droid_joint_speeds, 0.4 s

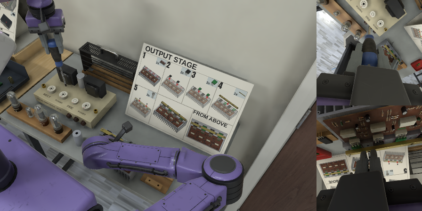R joints 85 24 72 131 -109 -114 -31, 402 -16 885, 68 2 -74, -3 100 0, 8. L joints 157 58 45 109 -16 -118 120, 426 287 1142, 0 -1 -100, 65 -76 0, 29. Torso joints 733. Base. Camera 10 -355 1709, 55 33 -76, 56 -83 4

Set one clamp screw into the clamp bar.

[-0.04, 0.00, -0.03, -0.03, -0.06, 0.02, -0.01, 0.99, 0.00, 0.00, 0.00, 0.01, -0.01, 0.01, 0.00, 1.00, 0.002, 0.000, 0.000, 0.000]
